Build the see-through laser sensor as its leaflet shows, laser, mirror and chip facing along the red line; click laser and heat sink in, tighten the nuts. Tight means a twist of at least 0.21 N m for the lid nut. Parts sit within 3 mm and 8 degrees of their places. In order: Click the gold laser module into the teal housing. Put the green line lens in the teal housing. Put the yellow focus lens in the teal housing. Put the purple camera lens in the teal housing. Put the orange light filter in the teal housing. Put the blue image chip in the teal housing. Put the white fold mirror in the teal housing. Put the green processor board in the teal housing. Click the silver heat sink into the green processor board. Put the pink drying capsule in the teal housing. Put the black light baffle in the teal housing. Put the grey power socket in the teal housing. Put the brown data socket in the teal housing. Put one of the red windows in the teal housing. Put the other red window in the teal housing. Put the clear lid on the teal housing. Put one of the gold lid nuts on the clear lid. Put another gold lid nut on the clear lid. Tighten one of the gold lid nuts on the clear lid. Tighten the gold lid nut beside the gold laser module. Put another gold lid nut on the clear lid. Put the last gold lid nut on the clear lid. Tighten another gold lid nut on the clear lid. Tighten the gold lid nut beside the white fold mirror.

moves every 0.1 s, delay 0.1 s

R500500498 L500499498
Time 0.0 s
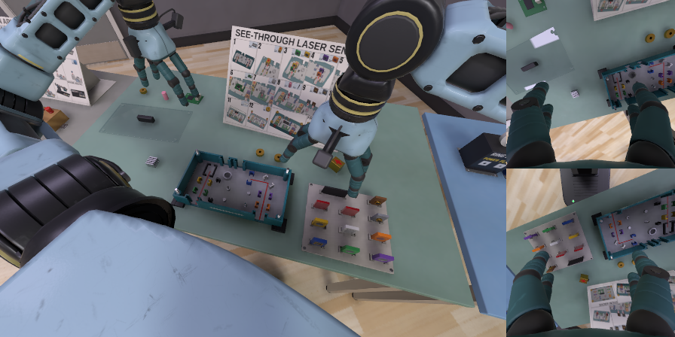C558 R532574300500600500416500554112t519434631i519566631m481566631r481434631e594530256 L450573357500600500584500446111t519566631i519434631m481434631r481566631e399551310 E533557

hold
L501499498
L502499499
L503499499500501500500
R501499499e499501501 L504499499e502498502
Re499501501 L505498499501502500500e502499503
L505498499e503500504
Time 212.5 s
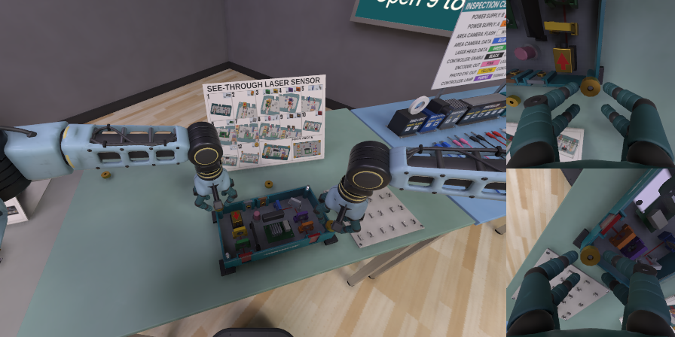C548 R554618315504600507410500545033t519475631i519525632m481524631r481476631e615539274 L474617330497600508408500460032t519525631i519476631m481476631r481524631e409545294 E500547

R490499500501436500500 L492500491500427500500
R490499498501436500500 L494499489500427500500
R491500496500436500500e500500501 L496499489500426500500e502500500
R491500495500435500500e499500501 L498500488500426500500e502499501
R493499495500446500500e499499501 L499500490500439500500
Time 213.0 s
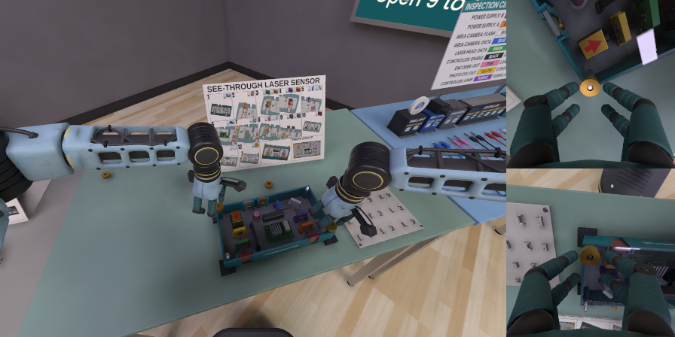C548 R550618315497600508406500465033t519475631i519525632m481524631r481476631e615540274 L472618326492600502478500402032t519525631i519476631m481476631r481524631e409545294 E500547

R496499496500466500500 L500500493500461500500
hold
hold
R499500499500499500500
hold
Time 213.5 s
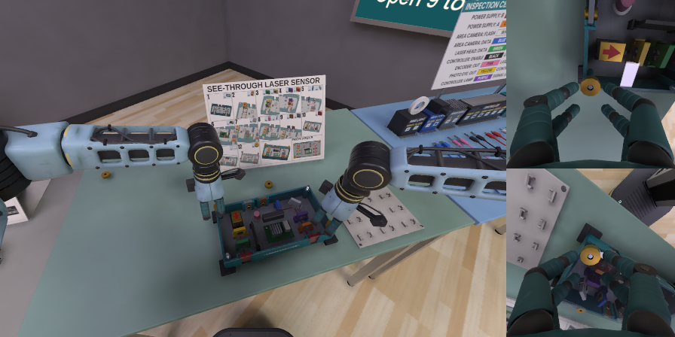C548 R549618314493600506433500425033t519475631i519525632m481524631r481476631e615540274 L472618324492600497533500406032t519525631i519476631m481476631r481524631e409545294 E500547

R499500499500499500500t500504500i500494499m500496500r500504500 L500499499500500500500t500495500i500505500m500504500r500495500
R499500498500495500500 L500500499500497500500
R499501498500492500500t500504500m500496500 L500500499500495500500t500495500m500504500
R499501498501492500500t499500500i500499500m500499500r500501500 L500500499500495500500t500499499i500503499r500498499
Rt500505499i500491497m500492498r500508498 L500500499t500494498i500511497m500510497r500490497
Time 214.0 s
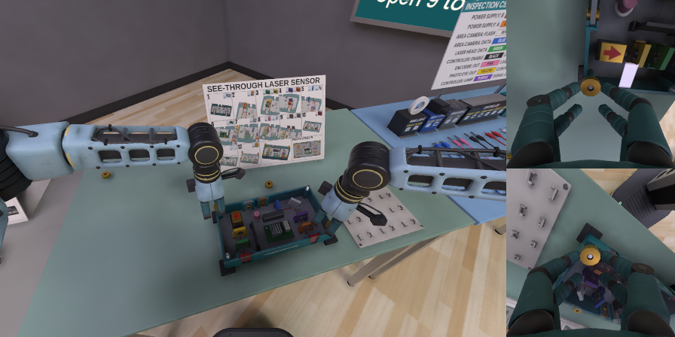C547 R548618314493600505438500422025t519479631i519520631m481520631r481480631e615540274 L472618324492600497536500407025t519520631i519479631m481480631r481520631e409545294 E500547

Rt500511496i500482493m500484494r500516494 Lt500488495i500519492m500517493r500483493
R500500500500503500500t500514495i500478491m500480492r500520492 L500500499500503500500t500486495i500521491m500519492r500481492
R502499502500522500500 L499500502501522500500t500485495i500522491m500514494r500486494
R505499503500543500500t500514496i500477491m500491497r500509497 L499499505501543500500m500508497r500492497
R507499504500560500500t500514495e498498502 L500499508500560500500e501499500
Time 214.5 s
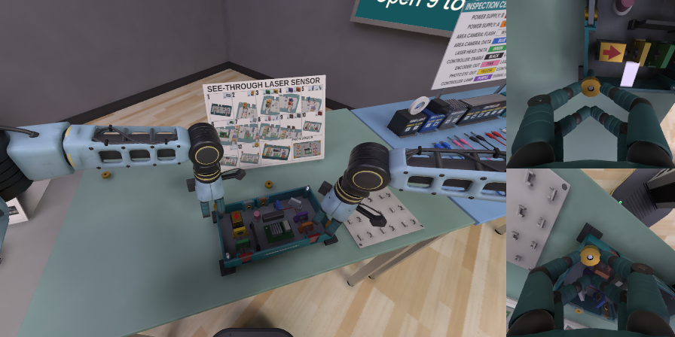C548 R549618314493600506431500428021t519481630i519518630m481506626r481494626e615540274 L472618324492600498527500404021t519519630i519481630m481494626r481506626e409545294 E500547

R509499503500567500500e498497502 L501500509500567500500e502499500
R510500502500570500500m500492496e498496502 L503500509500569500500e502498501
R510500499500570500500e498498502 L505499508500569500500
R510500497500570500500e498499502 L506499507500569500500
R509499495500570500500e498500502 L508500505501570500500
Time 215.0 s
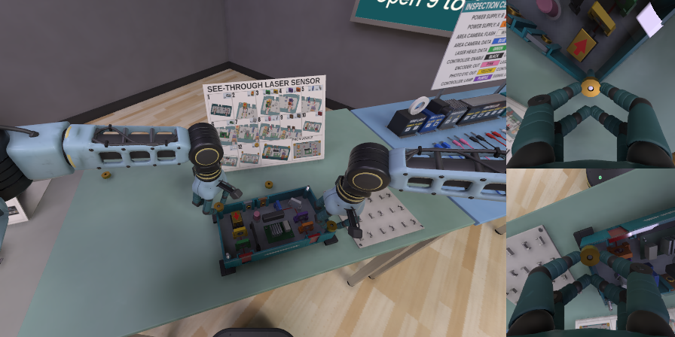C548 R553618316501600509401500514021t518481630i519518631m481506627r481494627e615539274 L473618328493600505438500422021t519519630i519481631m481494626r481506626e409545294 E500547

R508499493500570500500e497500503 L509500503501570500500
R507499492500571500500e499500502 L510500502501570500500
R505500490500570500500e499500502 L510499500500569500500
R504500489500570500500e497501503 L510500498500569500500
R502500489500570500500e497501503 L509500495500569500500
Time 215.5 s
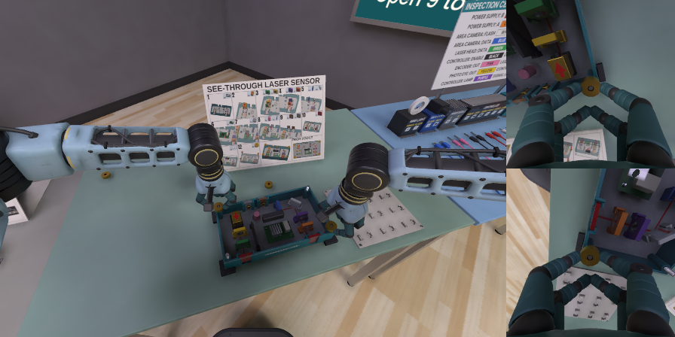C548 R556618313508600504458499591021t518481630i519518631m481506627r481494627e614539274 L477618330501600509400500509021t519519630i519481630m481494626r481506626e409545294 E500547

R500499488499570500500e498501502 L509500494500570500500
R497499489499570500500e499501502 L507500492500570500500
R495499489500570500500e500501501 L506500491500570500500
R493500490500570500500e500501501 L504499490500570500500
R492500491500570499500e500500501 L502499489500570499500
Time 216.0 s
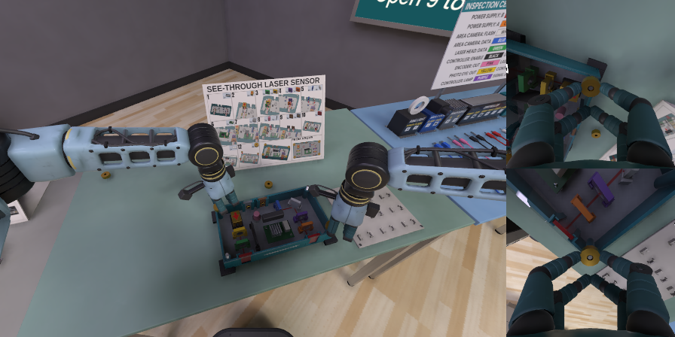C548 R556618309507600496544500590021t518481630i519518631m481506627r481494627e614540274 L480618328507600505444500583021t519519630i519481630m481494626r481506626e408546294 E500547

R490499493500571500500e498501502 L500500489500569499500
R490499495500567500500t500511497i500482493m500494497r500506497e499501501 L498500489500566499500t500489496i500517493m500506497r500494497
R492499497500548500500t500504499i500494498m500498499r500502499 L498499492500548500500t500496499i500506498m500502499r500498499
R495497498500527500500t500499500i500501500m500501500r500499500 L498497495t500501500i500499500m500499500r500501500
R497492499t500497500i500503500m500503500r500497500 L499492498t500503500i500497500m500497500r500503500
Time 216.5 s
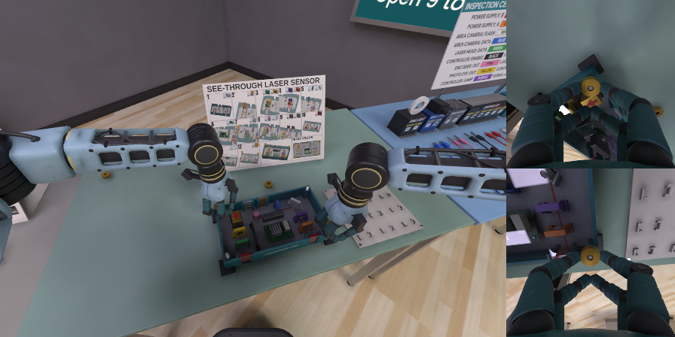C547 R552618307501600492599500513023t518480630i519519631m481506627r481494627e614540274 L481618324508600497537500593023t519519630i519480631m481493626r481506626e408547294 E500547

R499486499501500501500t500495500i500504500m500505501r500495501 L499486499501499501500t500505500i500495500m500495500r500505500
R499485499508484502500t500493500i500506499m500513502r500487502 L500485499502481505500t500507500i500494500m500487503r500513503
R499488499515468504500t500497500i500505500m500514503r500486503 L500488498502461511500t500504500i500496500m500486503r500514503
R499492500521455508500i500503500m500513503r500487503 L501491499501445516500m500488503r500513503e526485511
R500495500523449511500 L501494500500438518500m500492502r500508502e532487513
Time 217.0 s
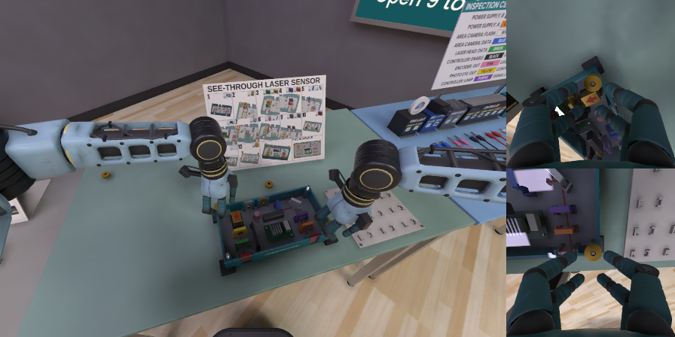C548 R552614307499600501596501529036t518474630i519526631m481519629r481481629e617539271 L481614324502600499517501599036t519526631i519474631m481481629r481519629e410545294 E500547

R501496501522447515500m500505501r500495501 L501495501497436519500r500505502e535490513
R501496500521447518500t500500501 L500496501494435518500m500497501r500503501e534496512
R501496502518447521500 L499496502490435517500t500500501
R501497502515447523500 L498496502488435514500
R501498504510447525500 L497497502485436512500
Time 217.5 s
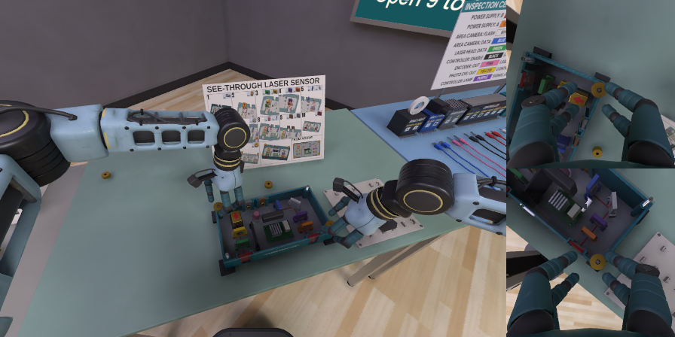C547 R551612308467593518550502587036t518474631i519526631m481525631r481475631e626548251 L480612324483597482432501573036t519526631i519474631m481475631r481525631e422542299 E500547

R500498505507447527500 L496498502484436509500e504512502
R499498507503447528500 L495498503482436505500e495511500
R499499508499448528500 L495498503481435502500
R498501508495449527500 L494498502481435498500
R496503507493453525500 L493499501482435495500
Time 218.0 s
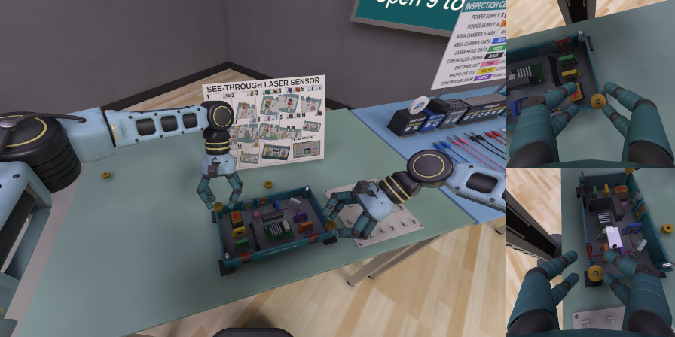C547 R551612309435575488484502599036t518474631i519526631m481526631r481474631e625550253 L479611325501589454400501499036t519526631i519474631m481474631r481526631e423546300 E500547

R494502504494466518500 L492500500483436491500e444514476
L492500500485435488500e438511467
L492501499488435485500e434510456
L493502497490435483500e435511447
L495504496494437482500
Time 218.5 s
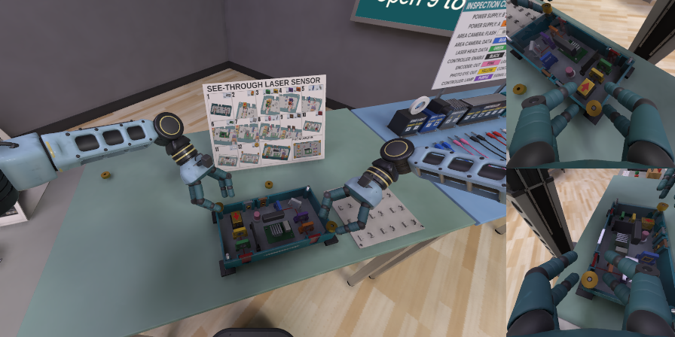C548 R551612310433557453443500582036t518474631i519526631m481526631r481474631e618551271 L479610325559572465448501414036t519526631i519474631m481474631r481526631e401551289 E500547

L496505496496441482500
L497503496499458486500
hold
hold
hold
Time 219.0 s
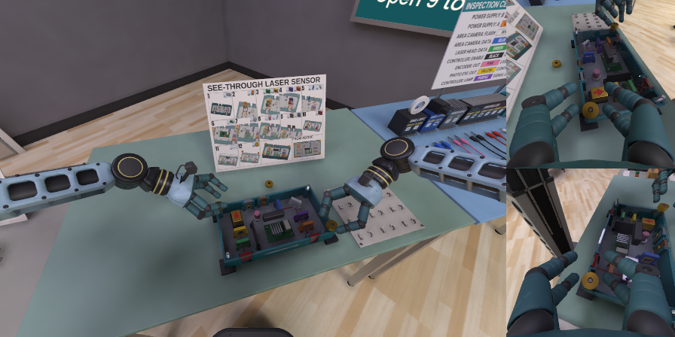C547 R551612311433557453443500582036t518474631i519526631m481526631r481474631e618551272 L478611326581558507508500400036t519526631i519474631m481474631r481526631e383554270 E500547

hold
L500499499500500500500
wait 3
L501500499
hold
R501500499
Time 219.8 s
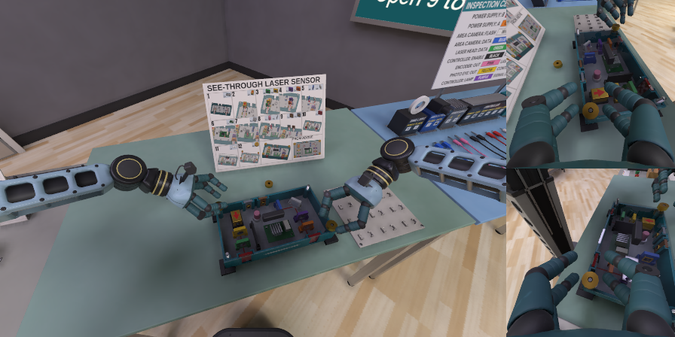C547 R551612310433557453443500582036t518474631i519526631m481526631r481474631e617551272 L478611326582557508510500401036t519526631i519474631m481474631r481526631e383555269 E500547

hold
hold
hold
hold
R500504499500492500500t500503499i500497500m500497500r500503500 L499506499500493500500t500497499i500503499m500503499r500497499
R500509498500485500500t500507498i500490498m500491498r500509498 L500511499500487500500t500492498i500510498m500510498r500490498
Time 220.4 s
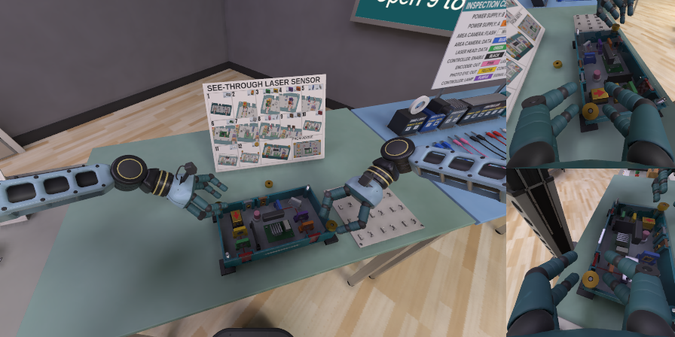C547 R551612310433557453443501582036t518474631i519526631m481526631r481474631e617551272 L478611326582557508510500401036t519526631i519474631m481474631r481526631e383555269 E500547

R500509499501486500500t500505500i500495501m500496501r500504501 L500511498500487500500t500495499i500504500m500504500r500496500
R499506499t500504501i500496501m500497501r500503501 Lt500496501i500503501m500503501r500497501
R500503499501497500500t500501500i500497500m500497500r500502500 Lt500500501i500500501m500499501r500501501
Rt500509496i500485494m500485494r500515494 Lt500494498i500511497m500512497r500488497
Rt500515493i500475488m500475488r500526488 L500500499t500486494i500523490m500524490r500476490
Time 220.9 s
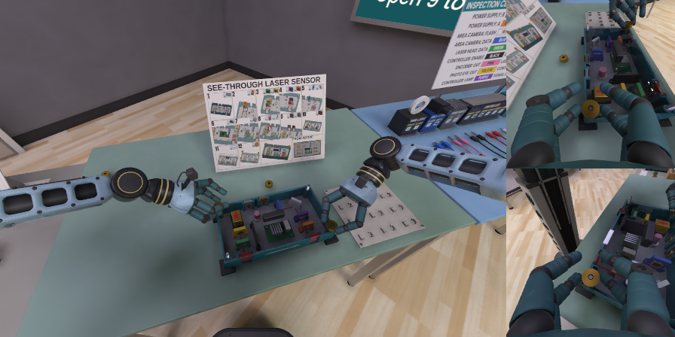C548 R551615310440557444432500573023t518481631i519520631m481521631r481479631e614552277 L478615326580557518523500403024t519520631i519479631m481479631r481521631e382554267 E500547

R500499499500501500500t500510496i500484493m500480492r500519492 L500500499500501500500t500485494i500523490m500525489r500475489
R500499499500507500500t500509496i500486492m500473487r500526487 L500500499500507500500t500488494i500519490m500528486r500472486
R500499499500514500500t500505498i500492496m500474488r500525488 L500500499500514500500t500492496m500530484r500470484
R501499499500519500500t500499501i500501501m500483494r500516494 L500499499500519500500t500498499i500504498m500522490r500478490
R501499499500520500500t500492503i500510504m500493498r500506498 L500499499500520500500t500505502i500494502m500513495r500487495
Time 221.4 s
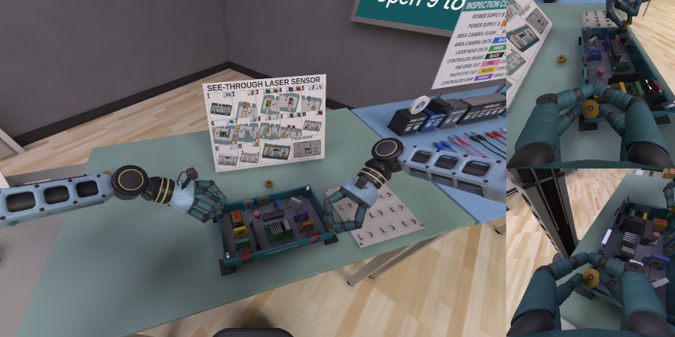C547 R551615310437557448436500577000t518491626i519503624m481519630r481482630e615552275 L478615326581557514517500401000t519508626i519497624m481482630r481518630e382555268 E500547

R501499499500520500500t500489503i500515505m500499499r500501500 L500499499500520500500t500511504i500485505m500503499r500497499
R500499499500519500500t500494502i500508503m500493498r500506499 L500499499500519500500t500511504i500484506m500501500r500499500e513502518
R500499499500519500500t500508497i500490495m500479491r500519492 L500499499501518500500t500499500i500500501m500514495r500486495
R500499498500518500500t500518492i500475486m500468483r500531484 L500499499501517500500t500486494i500519491m500526488r500473487
R499499498500517500500 L500500499500516500500t500482491i500526486m500532484r500468483
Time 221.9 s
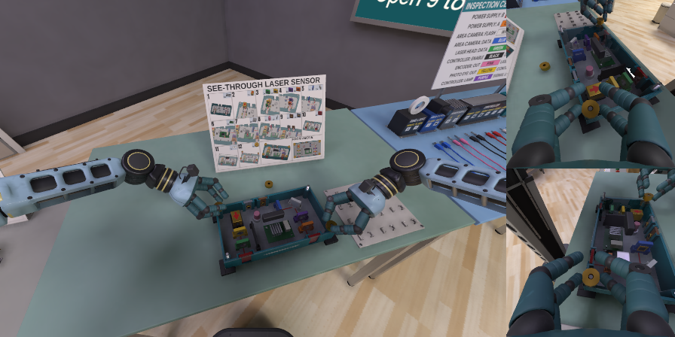C548 R551616311425558467460500592010t518485629i519512628m481520630r481481630e621553264 L478615325581558491489500401017t519518630i519485629m481480630r481520631e387558275 E500547

R499499498500516500500t500508496i500487493 L500499499500516500500t500488494i500519489m500531484
R498499498500515501500t500502500i500497499m500477490r500522491 L500499499500515500500t500495498i500508495m500527487r500472486
R498499498500514501500t500495502i500506503m500487495r500513496 L500499499500514500500t500502501i500499500m500518493r500481492
R498499498500513501500t500489503i500515505m500497499r500503499 L501499499500513500500t500508503i500490504m500508498r500491497
R498499499500512500500t500489503i500516505m500499500r500500501 L501499498500512500500t500512504i500483506m500501500r500499499
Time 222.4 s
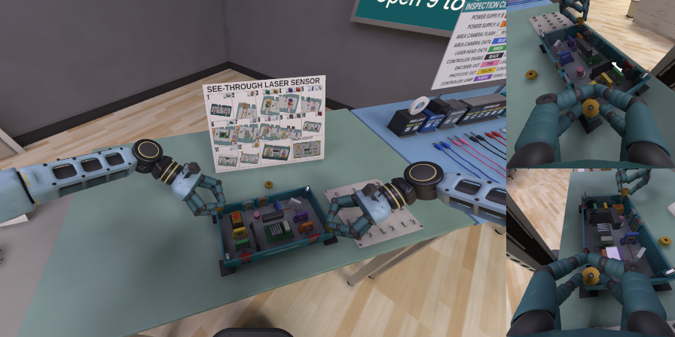C548 R551616311420557485482500598000t518490627i519504625m481519630r481482630e625554255 L477616325577558473468500405000t519509626i519497624m481482630r481519630e392560280 E500547

R498499499500512500500t501500500i500501500m500486495r500513496 L501499498500512500500t500506502i500490503m500506498r500493497
R499499499500511500500t501513495i500482491m500473488r500526489 L500500498500511500500t500493497i500509496m500520492r500479491
R500500499500510500500t500518492i500474486m500469484r500531484 L500500499500510500500t500482492i500525487m500532484r500468484
R500499499500509500500t500512494i500481490 L499500499500508500500
Rt500505498i500493497m500473487r500527487 L499500499500506500500t500492496i500513493
